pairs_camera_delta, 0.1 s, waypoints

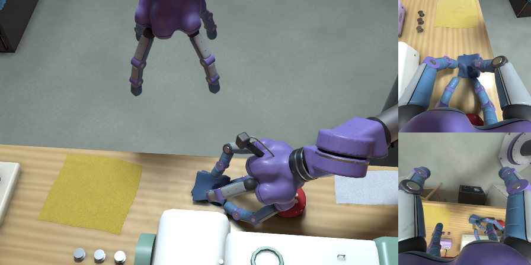R -49 -153 992, 3 59 80, 72 55 -43, 195, tips 0 -110 179, 109 0 179, 0 109 179, -109 0 179. L 53 115 956, -68 31 67, -35 -93 7, 50, tips 0 35 179, 35 0 179, 0 -35 179, -35 0 179. Camera 1639, -3 -59 -80

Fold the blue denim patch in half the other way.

L: position x=+17 y=-3 z=-18 rotation rx=+0.1 ry=-0.3 rz=+0.2 grip=+1 thumb thumb_x=+0 thumb_y=+0 thumb_z=+0 index index_x=+1 index_y=+0 index_z=+0 middle middle_x=+0 middle_y=-1 middle_z=+0 ring ring_x=+0 ring_y=+0 ring_z=+1
